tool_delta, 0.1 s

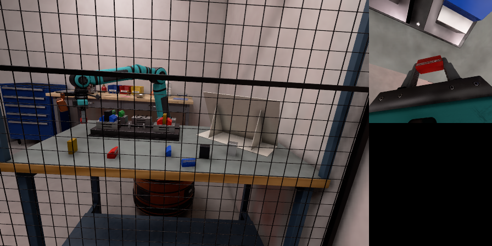R -566 275 999, 0 100 0, 58 0 -82, 56. Base. Camera 346, 1 25 97, 100 -6 0

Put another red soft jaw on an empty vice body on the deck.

R530496449500500510490 B500500500
